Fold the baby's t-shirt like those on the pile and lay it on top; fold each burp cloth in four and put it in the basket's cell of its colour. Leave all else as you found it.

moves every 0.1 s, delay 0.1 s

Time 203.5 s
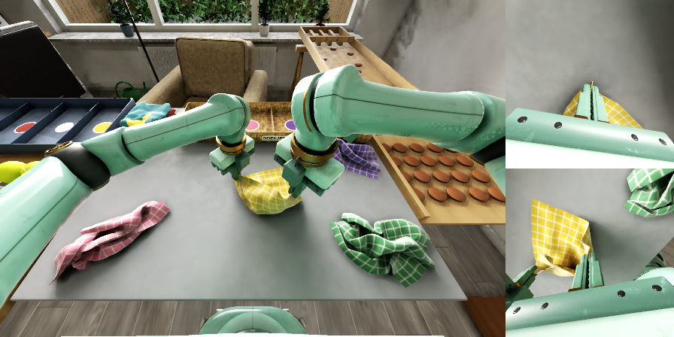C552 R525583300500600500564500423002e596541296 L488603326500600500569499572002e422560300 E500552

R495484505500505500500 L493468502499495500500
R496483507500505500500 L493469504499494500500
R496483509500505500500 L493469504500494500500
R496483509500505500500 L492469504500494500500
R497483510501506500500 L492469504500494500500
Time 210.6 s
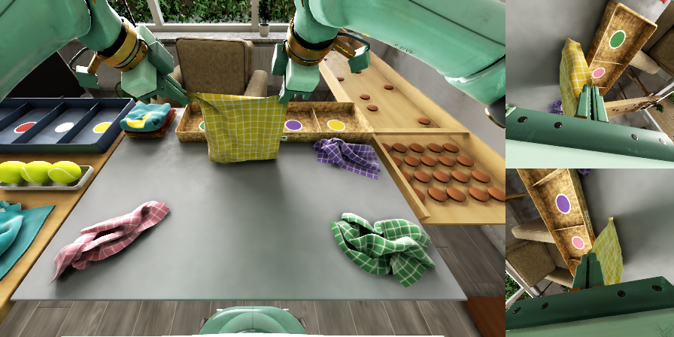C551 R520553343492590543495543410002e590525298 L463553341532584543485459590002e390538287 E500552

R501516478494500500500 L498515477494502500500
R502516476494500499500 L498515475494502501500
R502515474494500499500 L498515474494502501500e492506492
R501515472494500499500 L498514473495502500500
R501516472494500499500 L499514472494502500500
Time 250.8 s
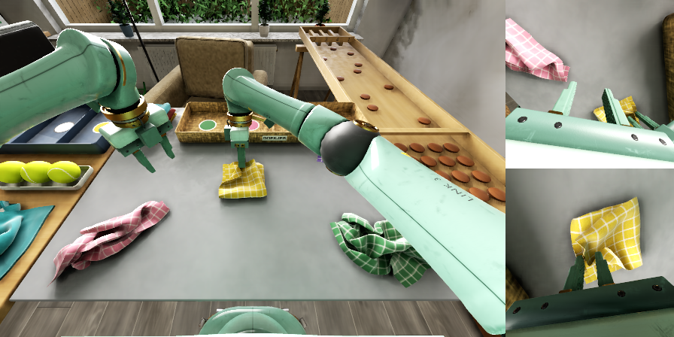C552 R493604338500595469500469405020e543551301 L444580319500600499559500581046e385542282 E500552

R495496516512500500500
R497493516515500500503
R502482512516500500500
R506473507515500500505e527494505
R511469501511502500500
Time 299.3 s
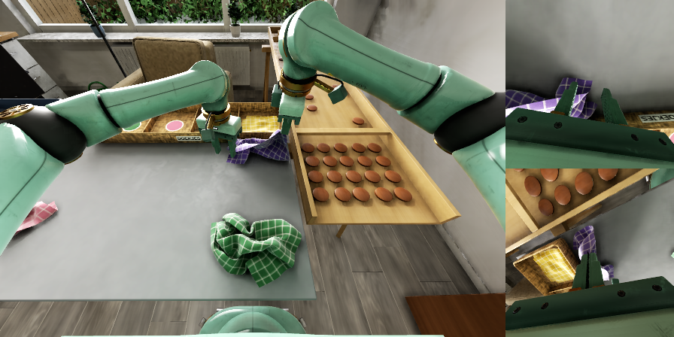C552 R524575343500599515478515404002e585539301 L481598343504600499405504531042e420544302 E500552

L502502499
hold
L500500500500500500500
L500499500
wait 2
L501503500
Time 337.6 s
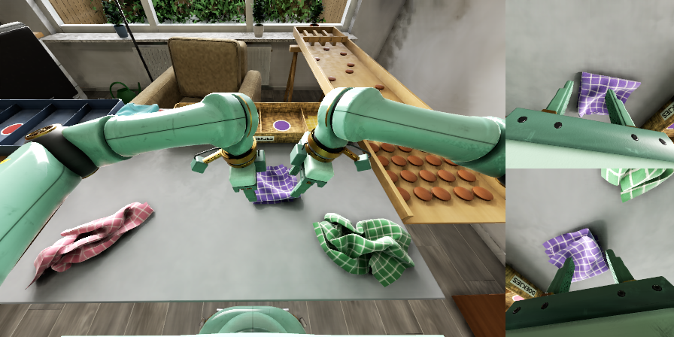C552 R528594312480598504492502400056e608548289 L502594308518598504498496600056e422553302 E500552

R497503498501496499497 L506502499
hold
hold
hold
hold
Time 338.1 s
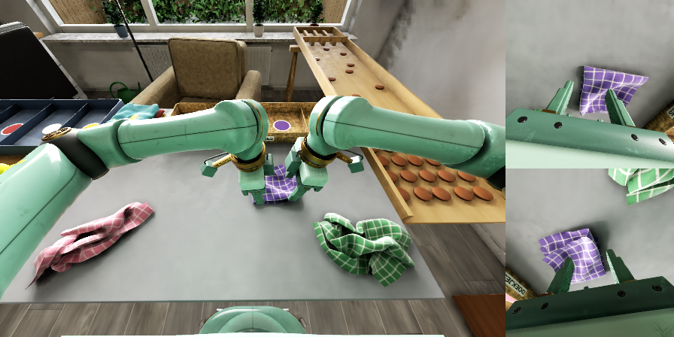C551 R527596311482598505500505400057e606549290 L506596308519598505498496600056e425555302 E500552

L500500499
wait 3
R500504500 L500504500
R500510500 L500509500
R500515500 L500515500
R500518500 L499518500
R500520500 L499520500
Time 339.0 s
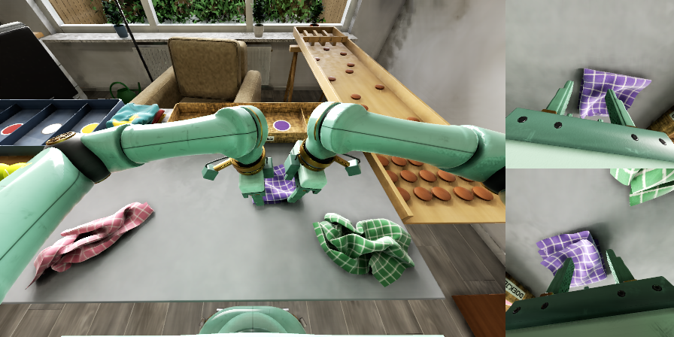C551 R527600311482598505499505400057e606551289 L506599308519598505498496600056e425557301 E500552

R500520500 L500519501
R500515500 L500515501e501514496
R499510500501500500493 L500510500500500500493e501511497
R499505500
R499502501501500500490 L500503501501500500493
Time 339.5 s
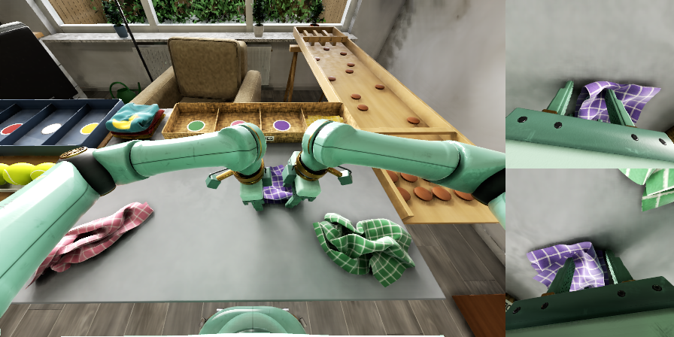C551 R527608312482598505499505400050e606557288 L505607308519598505498496600050e425564299 E500552

R500502502500500500490 L500503502
R500502502500501500493 L500503503500500500492
R500502503
R499502502500500500493 L500502503501499500490
R499502503 L500502504501499500490
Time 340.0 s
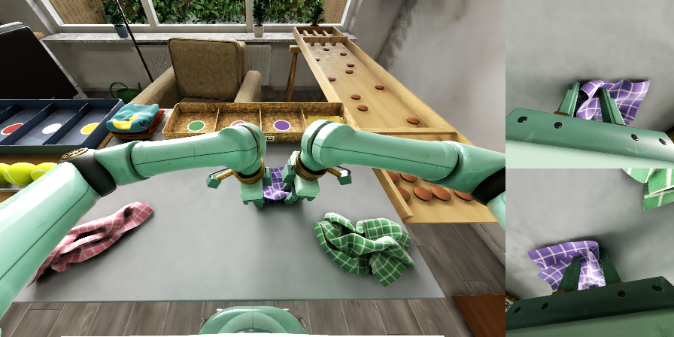C551 R527608313482598506499506400033e606557289 L506608309519598505498496600036e425564299 E500552

R500502502500500500492 L500502502501500500493
R500502503 L500502503
R501502502500500500493 L500502502500500500493
R501502502
R501502503501500500493 L499502502500500501493
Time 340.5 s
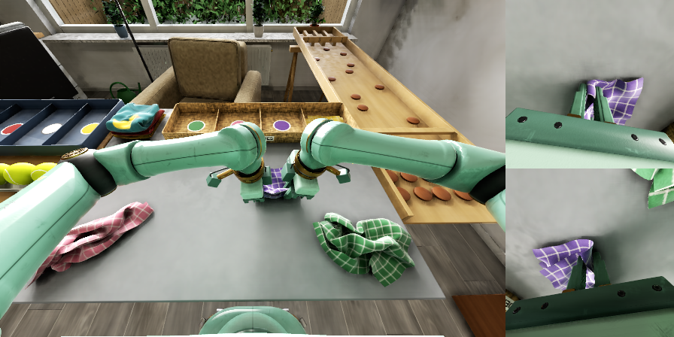C551 R526608314482598506499506400013e605557289 L506608310519598507498494600014e425564299 E500552

R501502503501501500493 L499502502500500501493
R501504503 L499503502500500500495
R501504503 L499503502500499500495
L499503502500499500495
L499503502500500501495
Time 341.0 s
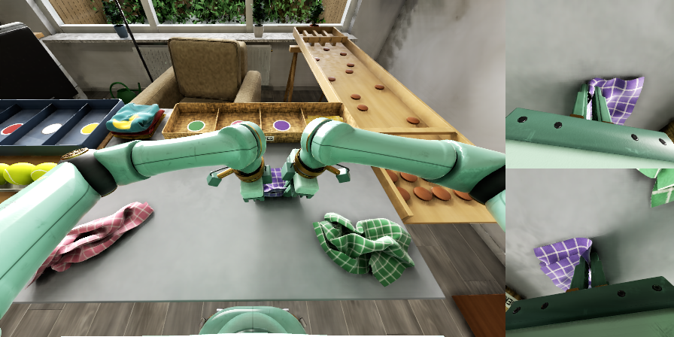C551 R526608315482598507499507400006e605557289 L506607311519598507498493600009e425564299 E500552

hold
R501502501
hold
L499503500499500500490
hold
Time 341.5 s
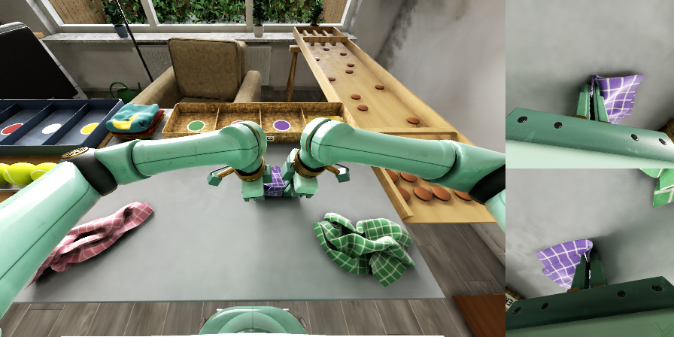C551 R526608315482598507499507400004e605557289 L506607311519598508498493600003e425564299 E500552

hold
R501497502498500499500 L499498501498500501500
R501492504496499499500 L499493503496500501500
R501486505495499500500 L499487505495501500500
R500482505496499500495 L499483506496501500500
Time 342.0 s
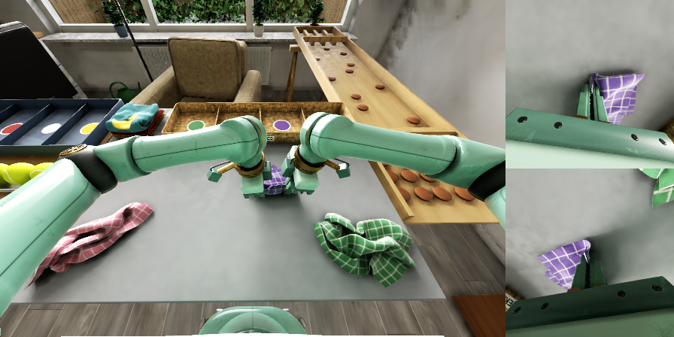C552 R527606315483598503500503400003e604556289 L506605312518598503498497600003e426563300 E500552

R500479508500500500500 L500479509500500500500
R500477512504501500500 L500476513504499500500
R500474515507502500500 L500472516506499500500
R499471516507501500500 L500470517507499500500
R499470518507501500500 L500470519507499500500
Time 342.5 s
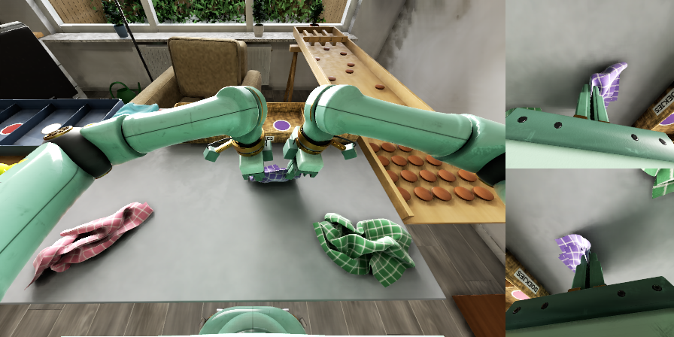C551 R527594321482598508499508400003e604549292 L505593319518598507497493600003e426554302 E500552

R500470518507501500500 L500471520507499500500e504485503
R501472519507501500500 L501472521507499500500
R501474519507501500500 L500474520507498500500
R502474520507502500500 L501475521507498500500
R502475520508502500500 L501476521508499500500
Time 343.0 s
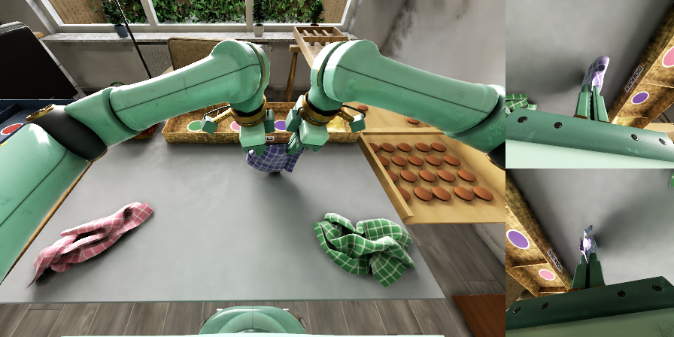C552 R527579331483597519497519402003e602541293 L506579329518596519495481598003e428545304 E500552

R502476521508501500500 L502476522508499500500
R503476522507501500500 L502476523507499500500
R503476523507501500500 L503477524507498500500
R503479523507501500500 L503479522507498500500
R502487515 L502486514505499500500
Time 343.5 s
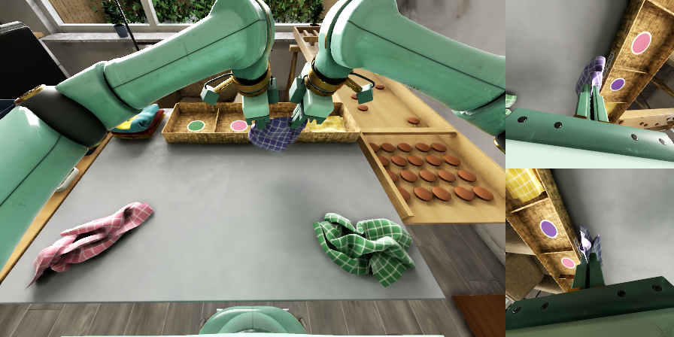C552 R528567343483593532495531405003e600535294 L507567341517593531493469595003e432538305 E500552

hold
L500499500
R500499499
hold
hold
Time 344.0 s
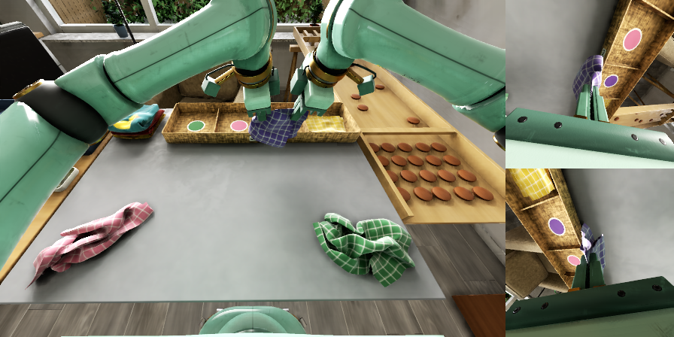C552 R529565346484593534494534406003e600534295 L507565344517592534493467594003e433537305 E500552

hold
L499500499
hold
hold
hold
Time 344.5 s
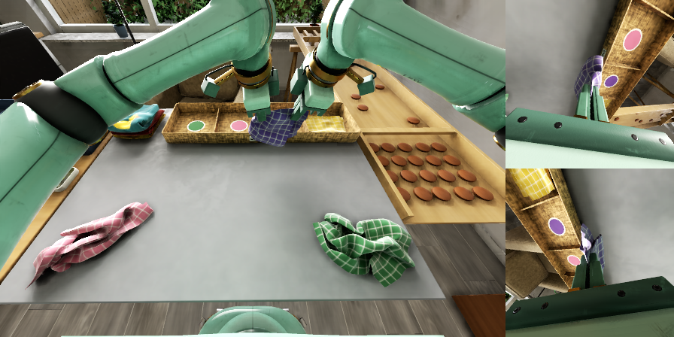C552 R529565346483593534494533406003e600534295 L507565344517592534492467594003e433537305 E500552

hold
hold
hold
hold
hold
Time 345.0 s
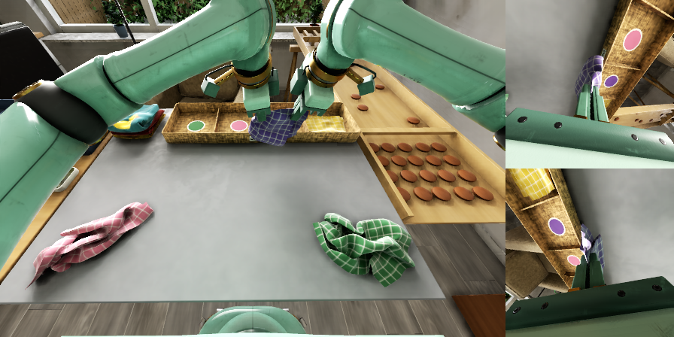C552 R529565346484593534494533406003e600534295 L507565344517592534493467594003e433537305 E500552

hold
hold
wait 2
B500494500
B501482500
B501469500
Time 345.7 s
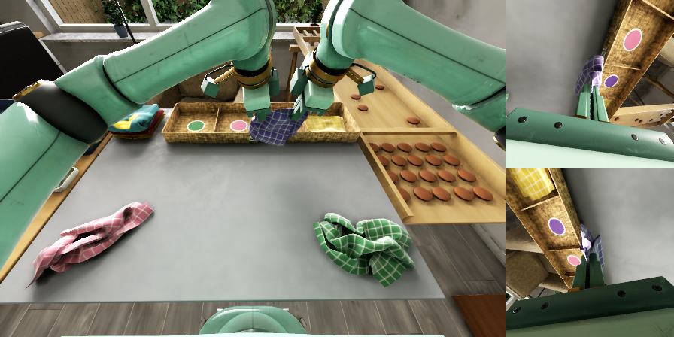C552 R529565346484593534495533406003e600534295 L507565344518592534492467594003e433537305 E500552

B501464500
B501470501
B501483501
hold
L497499500
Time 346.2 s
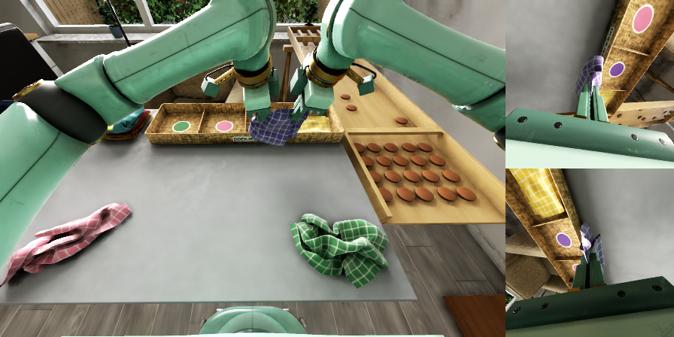C551 R528565346483593534494533406003e599534295 L507565344517592534493467594003e432537305 E500552

hold
hold
hold
hold
hold
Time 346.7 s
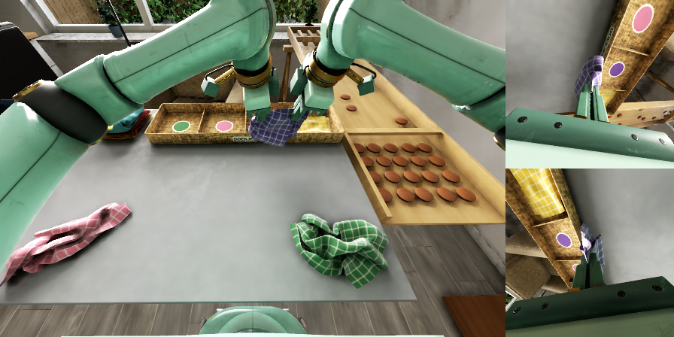C552 R529565346483593534494533406003e600534295 L507565344517592534493467594003e433537305 E500552

hold
hold
hold
R498496507504501500500 L499499508503499500500
R497493515507501500500 L498500517507499500500
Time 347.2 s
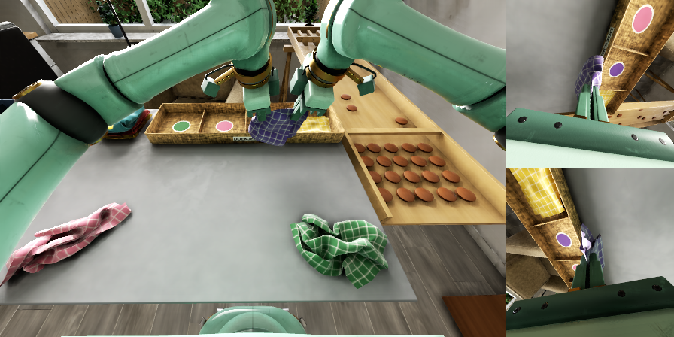C552 R529565346484593534494533406003e600534295 L507565344517592534493467594003e433537305 E500552

R496493520508501500500 L497500522508499500500
R497494522508502500500 L498500523509499500500
R497495524509502500500 L498500525509498500500
R498496526509502500500 L498501527509498500500
R498497528509502501500 L498501528509498500500
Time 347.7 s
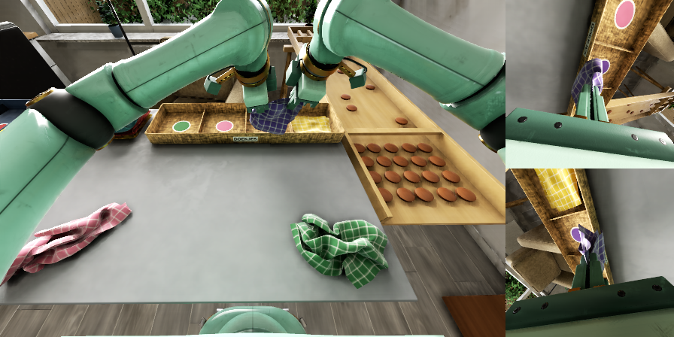C551 R527562356485588546492545411003e596535297 L506565355516587546490455589003e434540305 E500552

R498497529509502501500 L498501529509499500500
R498497530510502500500 L498502530509499500500
R498497532510502500500 L498503532509498500500
R499499535511502500500 L498503535510498500500
R500501538512502501500 L499504538511498500500
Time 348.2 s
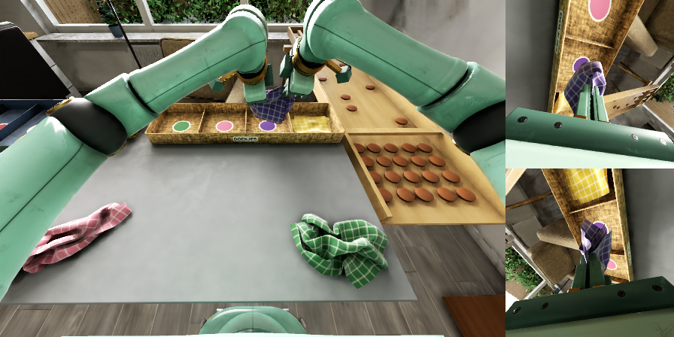C551 R526561372487580559490558419003e590539299 L506567371515579559488442581003e438543305 E500552

R501504542512502501500 L499506542512498501500
R501506544513502500500 L499507544513497500500
R501508542513502500500 L499508542513497500500
R501510537513502500500 L499510537512498500500
R502514532510502500500 L499514532510499500500
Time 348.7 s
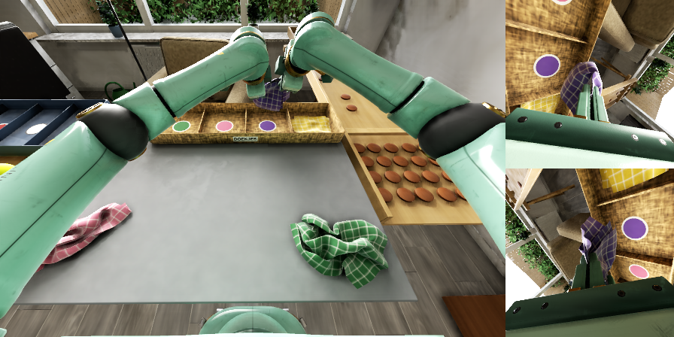C552 R526564393488567574487572432003e582544302 L506570392513567574485428568003e446545305 E500552

R502517527508502500500 L499519528507499500500
R501519521506501500500 L499521522506499500500
R500519515505501501500 L499520515505499500500
R500512508504501501500 L499513508
R501504502
